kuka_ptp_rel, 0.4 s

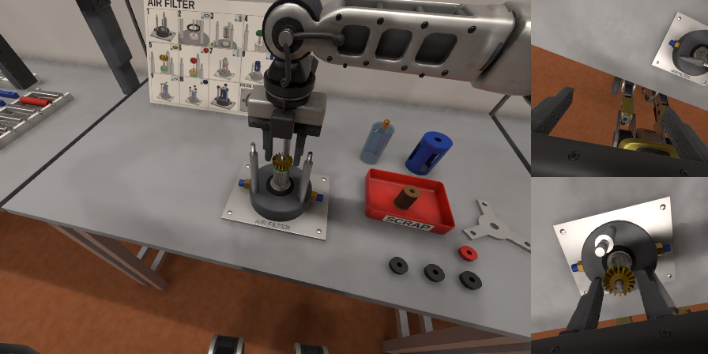R joints 95 15 -91 94 -85 90 -93, 416 0 133, 0 0 -100, -14 -99 0, 42. L joints -16 133 43 114 -44 89 -134, 331 229 314, 0 0 -100, 0 -100 0, 110. Torso joints 409. Base. Head 5 50. Camera 117 7 428, 64 6 -77, 9 -100 0

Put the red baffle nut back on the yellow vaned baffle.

R: PTP_REL {A1 3.65, A2 -0.42, A3 3.02, A4 -1.38, A5 3.71, A6 3.82, A7 -0.45}
